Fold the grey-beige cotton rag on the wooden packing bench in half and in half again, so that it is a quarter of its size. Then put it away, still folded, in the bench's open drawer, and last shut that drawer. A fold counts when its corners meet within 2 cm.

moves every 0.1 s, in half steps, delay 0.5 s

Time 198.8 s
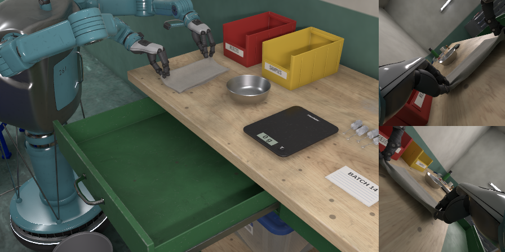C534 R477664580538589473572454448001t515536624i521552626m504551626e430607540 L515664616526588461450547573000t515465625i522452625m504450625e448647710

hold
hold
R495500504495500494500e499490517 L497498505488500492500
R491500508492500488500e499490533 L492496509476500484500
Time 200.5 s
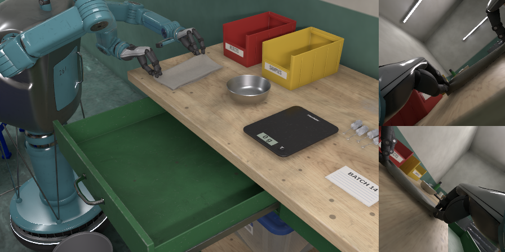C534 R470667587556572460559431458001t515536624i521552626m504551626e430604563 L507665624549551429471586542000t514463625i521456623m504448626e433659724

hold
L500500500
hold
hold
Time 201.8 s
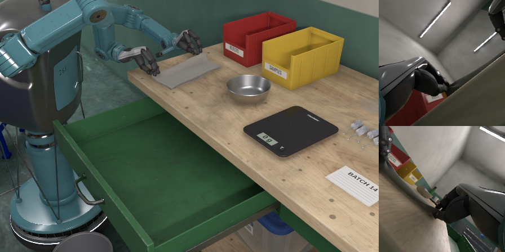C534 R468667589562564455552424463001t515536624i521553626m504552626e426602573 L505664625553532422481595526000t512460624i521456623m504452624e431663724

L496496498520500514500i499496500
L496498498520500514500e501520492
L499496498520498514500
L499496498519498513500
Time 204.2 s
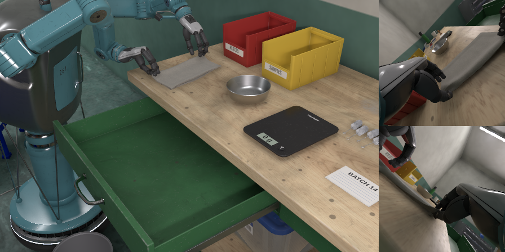C534 R468667589562564455552424463001t515536624i521553626m504552626e426602573 L505665623512598484438520576038t515480625i521427625m504426625e450649707

L502504499503500500500
L505510493507500505500
L506514492508500506500
L505518496
L500516500
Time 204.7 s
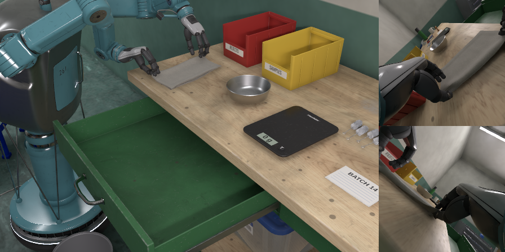C534 R468667589562564455552424463001t515536624i521553626m504552626e426602573 L505665622509599487437516576038t515480625i521427625m504426625e451647705

L500514500
L500510500
L500508500
L500508500
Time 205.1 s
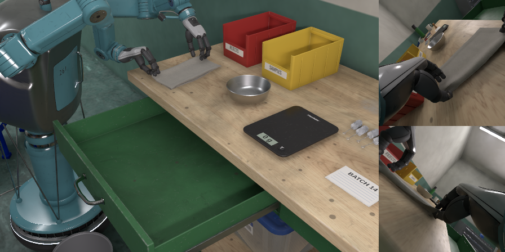C534 R468667589562564455552424462001t515536624i521553626m504552626e426602573 L506667622506599491437511577038t515480625i521427625m504426625e452647703

hold
L502508499
hold
Lm501500501
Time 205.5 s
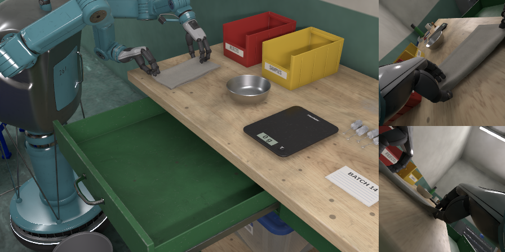C534 R468667589562564455552424463001t515536624i521553626m504552626e426602573 L506670622507599491437511577038t515480625i521427625m504426625e452648702

hold
Li500499500
Lt500496500i500503500m500503500
Lt500494500i500505500m500506500
Li500505500
Lt500494500i500506500m500506500
R500500500 Lt500495500i500506500m500506500
Lt500495500i500506500m500506500
Lt500494500i500506500m500506500
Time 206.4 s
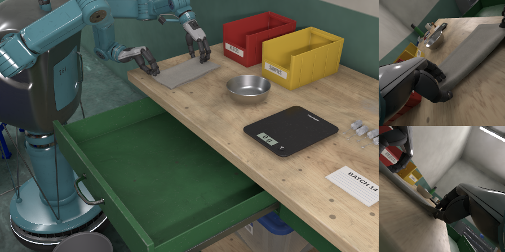C534 R468667589562564455552424463001t515536624i521553626m504552626e426602573 L506670622507599492437511577038t515480625i521427625m505427626e452648702

Lt500494500i500507500m500506500
Lt500494500i500507500m499506500
Lt500494499i500507499m500506499
Lt500494499i500508499m500506499
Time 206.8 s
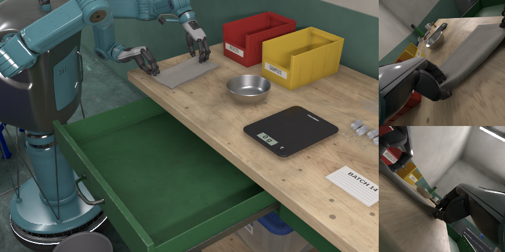C534 R468667589562564455552424463001t515536624i521553626m504552626e426602573 L506670621507599491437511577026t515475625i521434626m505434626e452648702

Lt500494500i500508500m500506500
hold
Lt499494500i500502499m500505500
Lt500495499i500503499m500502499
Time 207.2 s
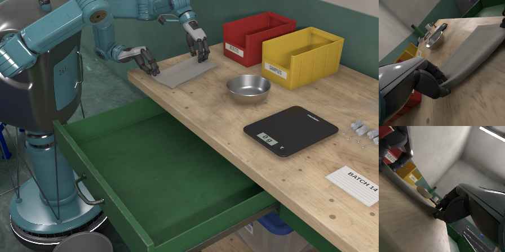C534 R468667589562564455552424463001t515536624i521553626m504552626e426602573 L506670621507599491437512577014t515469625i521440626m504440626e452649702

Lt500489497i499509497m500504498
Lt501483494i499514496m500507497
Lt501480492i498516494m500508496
Lt501480493
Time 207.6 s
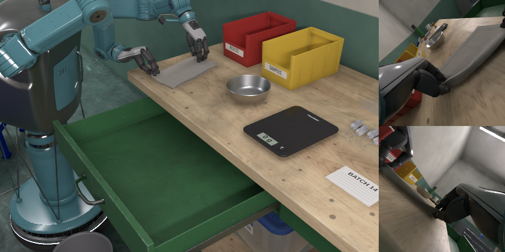C534 R468667589562564455552424462001t515536624i521553626m504552626e426602573 L506670621507599491437512577006t516466625i521445627m504445626e452649702

Lm501507497
L500510503
hold
hold
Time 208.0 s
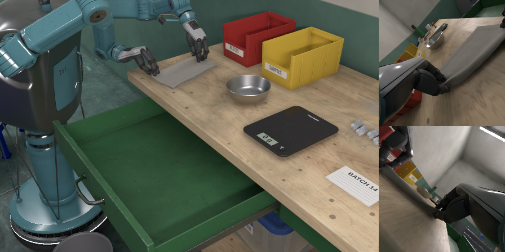C534 R468667589562564455552424462001t515536624i521553626m504552626e426602573 L506670621507599491437512577004t516465626i521446626m504445626e452649702

R503494497 L503504500496500498500
R505484496501500502500 L504496499491500492500
R508474493503500503500e499484472 L506484498483500486500
R509468489503500503500e501486462 L508474493477500483500
R512466487503500503500e502486456 L509470492475500480500
R514464485503500503500e501486452 L512470490475498480500
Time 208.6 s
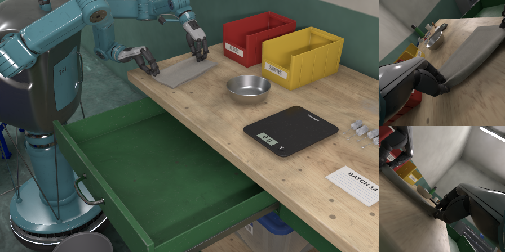C534 R468667589562564455552424463001t515536624i521553626m504552626e426602573 L506670621507599491437512577002t515464625i520448626m504447625e452649702

R518464484503500503500e499486450 L515470487475498480500
R521466479503500503500e500490448 L517470483475500480500
R526466475503500503500e500494445 L520472480473500478500
R528468471e500498445 L523474478475500477500
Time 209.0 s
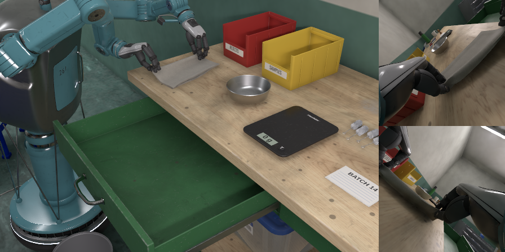C534 R469662588561566456554425461001t515536624i521553626m504552626e426599568 L507666620516597480439525575002t515464625i519448626m504447626e450651706

R535470464501500502500 L529478470476500478500
R542472456 L535478464475500480500
R546470452 L540480460473500478500
R549470450 L541482459473500478500
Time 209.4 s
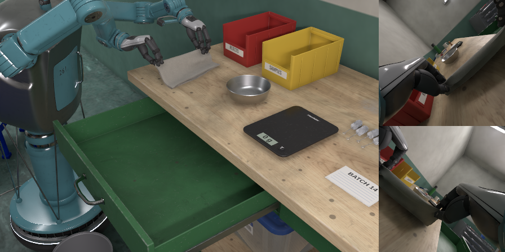C534 R473655584559569458556427460001t515536624i521553626m504552626e426597558 L511660617529588463444547568001t515464625i519448626m504447626e448654708

R549472450 L543480458475500480500
R548474451501500502500 L541482459477498480500
R538478462 L532484467480498483500
R526484472 L523490478484500487500
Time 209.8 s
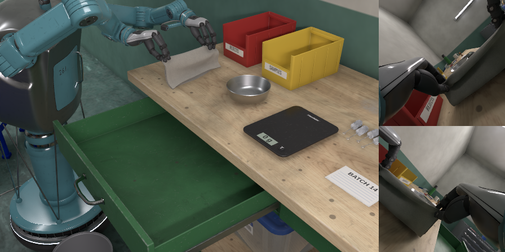C534 R480649577558570458557429459001t515536624i521552626m504552626e425595547 L517654610542575448452566558001t515463625i519447626m504447626e448660705

R514492485 L514494488
hold
hold
hold
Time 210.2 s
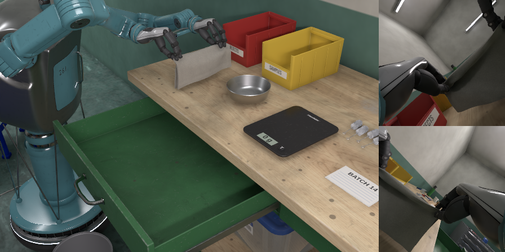C534 R489643568558570458557429459001t515536624i521552626m504552626e422594537 L525650602550560438462580546001t515463625i519447626m504447626e450664695

R500500500
hold
hold
hold
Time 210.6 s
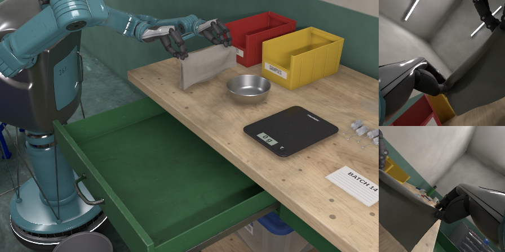C534 R494641563557571459557429459001t515536624i521552626m504552626e421593534 L530648598555550433468587538001t515463625i519447626m504447626e451664692

hold
hold
hold
hold
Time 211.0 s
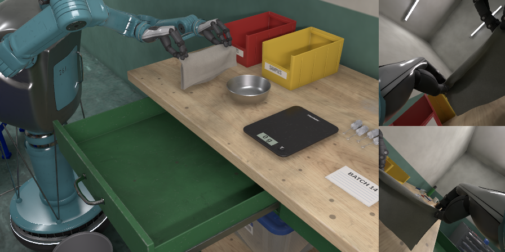C534 R494641563557571459557429459001t515536624i521552626m504552626e421593534 L530647598555550433468587538001t515463625i519447626m504447626e451664692

hold
hold
hold
hold
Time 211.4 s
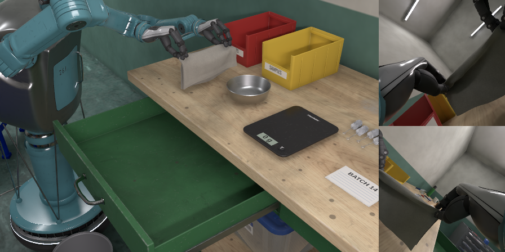C534 R494641563557571459557429459001t515536624i521552626m504552626e421593534 L530647598555550433468587538001t515463625i519447626m504447626e451664692

hold
hold
hold
hold
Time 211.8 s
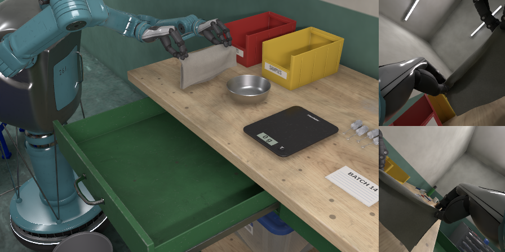C534 R494641563557571459557429459001t515536624i521552626m504552626e421593534 L530648598555550433468587538001t515463625i519447626m504447626e451664692

hold
R488514513499500498500 L489512509497500497500
R473528526497500497500 L479524521495500494500
R465538538495500494500 L471536530492500494500
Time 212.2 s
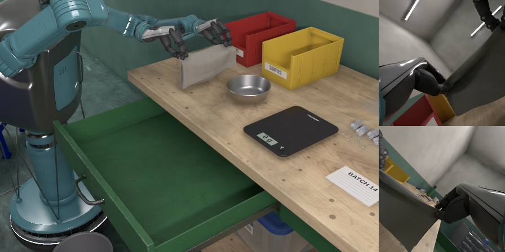C534 R494641563557571459557429459001t515536624i521552626m504552626e421593534 L530648598555550433468587538001t515463625i519447626m504447626e451664692

R460542542495500494500 L468538533493500495500
R457546542499500498500 L468540533501500502500
R459546541501500502500e520524538 L468536533509500508500
R462546538503500503500e517522538 L468532530515500511500
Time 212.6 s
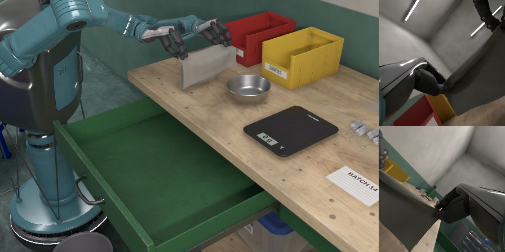C534 R494641563558571459557429458001t515536624i521552626m504552626e422594535 L530648598555550433468587538001t515463625i519447626m504447626e450665692

R463544537502500506500 L471530528517500514500
R471536530505500509500 L477524522517500514500
R481524521508500512500 L483518517516500515500
R485520516509500513500 L488512513516500515500
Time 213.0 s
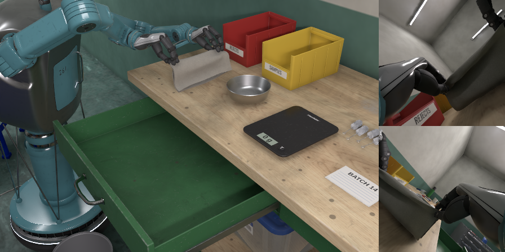C534 R486649571560567457555426461001t515536624i521553626m504552626e426598542 L523655604557545431471589535001t515463625i519447626m504447626e443673699

R486518515509500511500 L489510509517500514500
R488518513509500511500 L491510511517500514500
R489516512508500512500 L491510508517502514500
R491514511508500512500 L492508507517502514500
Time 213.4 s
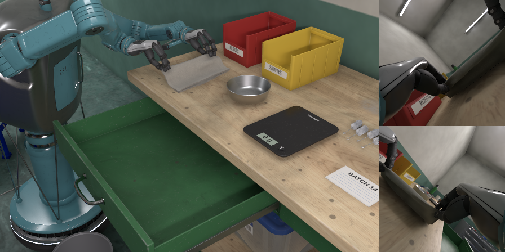C534 R478658579558570459557429460001t515536624i521553626m504552626e430603549 L517662610552557437464582544001t515463625i519447626m504447626e440674705

R491512508506500510500 L494506508516500513500
R491512508508500509500e500498500 L494506508513500512500
R492510509508500509500e498494504 L494506505512500511500
R494508508507500508500e500496503 L495504504513500510500
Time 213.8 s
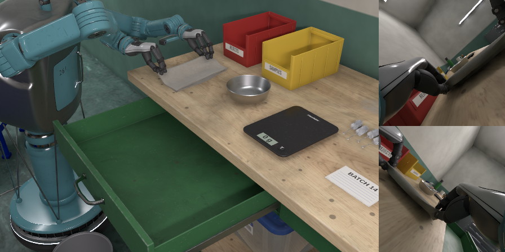C534 R474663583551578464563437455001t515536624i521552626m504551626e431606549 L514665614545570445455571554001t515463625i519448626m504447626e440671708

R492510507505500509500e502502496 L495506504513500510500
R494510505505500509500e500498497 L495506504512500511500
R495506504505500509500e496492501 L495502504511500509500e504490499
R497502503504500505500 L497500503
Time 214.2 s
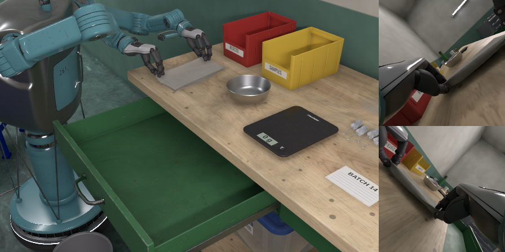C534 R472666585545583468568445452001t515536624i521552626m504551626e431607549 L512667616538580453449560562001t515463625i519448626m504447625e442666709

hold
hold
hold
Rt502516494m501495497 Lm500505498
